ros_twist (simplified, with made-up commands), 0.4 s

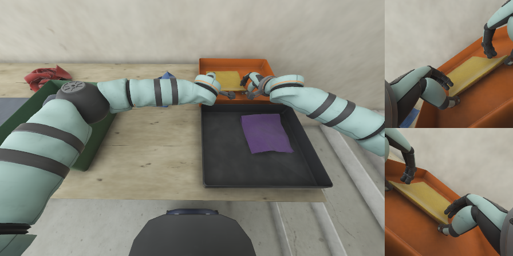R 669 -219 828, 36 20 -91, 93 0 36, 26, tips 13 20 105, 18 59 106, 3 59 105. L 667 -88 829, 35 -24 -91, -93 -1 -36, 26, tips 13 -20 104, 17 -58 105, 3 -59 105. Base. Head 0 40. Camera 234 -1 1203, 53 0 -85, 0 -100 0

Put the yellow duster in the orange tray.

right_twist: {linear: {x: -0.045, y: -0.006, z: 0.049}, angular: {x: 0.00, y: 0.11, z: 0.02}}
right_gripper: {position: 0.026}
right_thumb: {thumb_x: 0.000, thumb_y: 0.000, thumb_z: 0.000}
right_index: {index_x: 0.000, index_y: 0.000, index_z: 0.000}
right_middle: {middle_x: 0.000, middle_y: 0.000, middle_z: 0.000}
left_twist: {linear: {x: -0.043, y: 0.003, z: 0.054}, angular: {x: 0.00, y: 0.11, z: -0.01}}
left_gripper: {position: 0.026}
left_thumb: {thumb_x: 0.000, thumb_y: 0.000, thumb_z: 0.000}
left_index: {index_x: 0.000, index_y: 0.000, index_z: 0.000}
left_middle: {middle_x: 0.000, middle_y: 0.000, middle_z: 0.000}
cmd_vel: {linear: {x: 0.000, y: 0.000}, angular: {z: 0.000}}
head: {pan: 0.00, tilt: 0.00}
